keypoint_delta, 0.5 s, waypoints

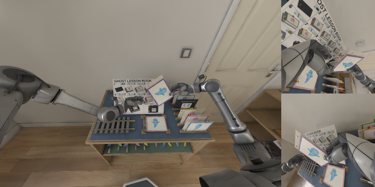R 203 422 476, -86 43 -27, -16 27 95, 0, tips 17 42 134, 23 58 135, 7 57 135, -11 56 130. L 10 443 429, 99 2 17, 16 -42 -89, 36, tips 14 -24 134, 26 -77 135, 7 -77 135, -11 -43 71. Base. Head -12 41. Camera 1478, 0 66 75, 100 0 0

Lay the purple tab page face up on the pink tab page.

R492507496496489500495490499t498523490i498483492m500495497r500499500 L525493509499514496501506490t500500500i500500500m500500500r500499500 B500500500
